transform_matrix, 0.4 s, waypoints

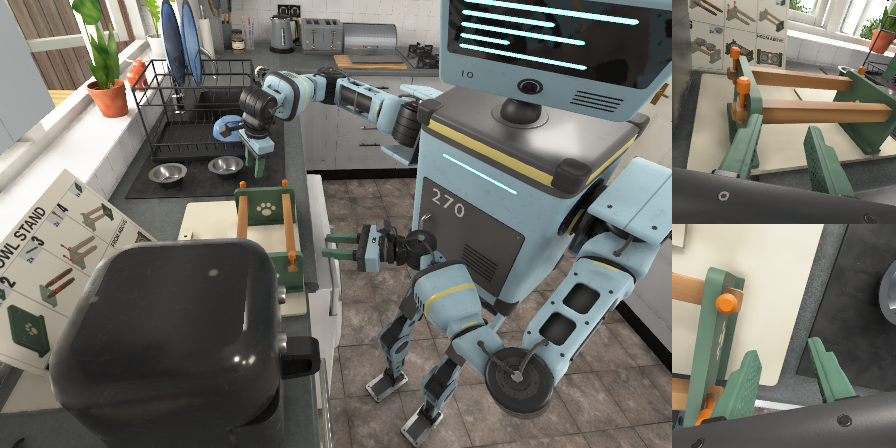R 342 -543 155, 6 -21 -98, -1 -98 20, 45. L 346 -173 134, 63 -75 -17, -76 -64 1, 40. Base. Camera 724 281 708, -50 -57 -65, -78 62 5
right matrix: 0.998 -0.010 0.061 0.342 0.003 -0.979 -0.205 -0.543 0.062 0.205 -0.977 0.155; gripper: 0.045
left matrix: 0.118 -0.764 0.634 0.346 -0.126 -0.645 -0.754 -0.173 0.985 0.009 -0.172 0.134; gripper: 0.040
base: 0.000 0.000 0.000

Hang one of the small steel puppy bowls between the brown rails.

right matrix: 0.850 0.520 0.082 0.392 0.506 -0.765 -0.397 -0.636 -0.144 0.379 -0.914 0.137
left matrix: 0.118 -0.765 0.634 0.346 -0.125 -0.645 -0.754 -0.173 0.985 0.009 -0.172 0.134
